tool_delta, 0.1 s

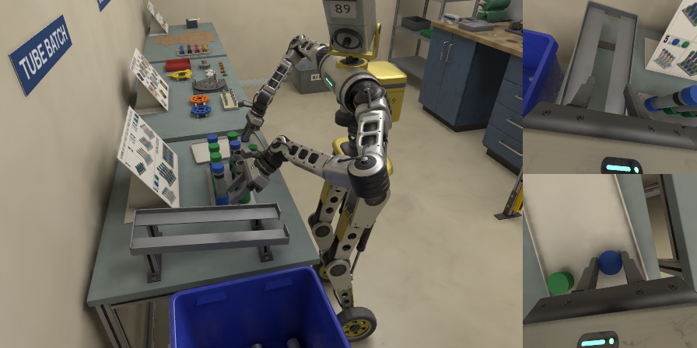R -111 819 1552, -48 87 -10, -20 0 98, 40. L -114 665 892, -75 65 -15, -19 0 98, 53. Base. Camera 1665, -2 55 83, 100 4 0

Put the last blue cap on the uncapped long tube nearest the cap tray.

R502500496500500500460 L500500500 B500500500
